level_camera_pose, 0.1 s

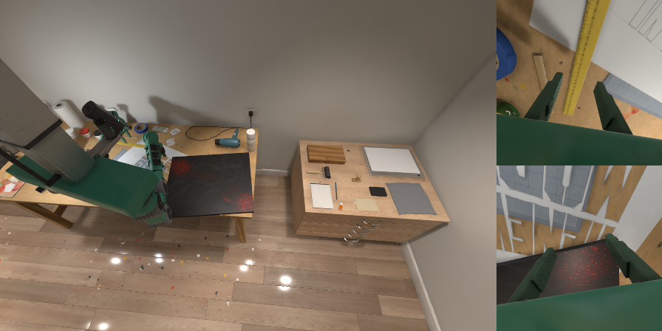R -656 1200 948, 0 100 0, -6 0 100, 90. L -1020 1222 1191, 0 100 -1, -21 -1 -98, 56. Base. Camera 2040, -2 80 60, 100 2 0
R336800487500600500494500600090 L245805548500600499479499402056 B500500500

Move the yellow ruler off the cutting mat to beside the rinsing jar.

L245809548
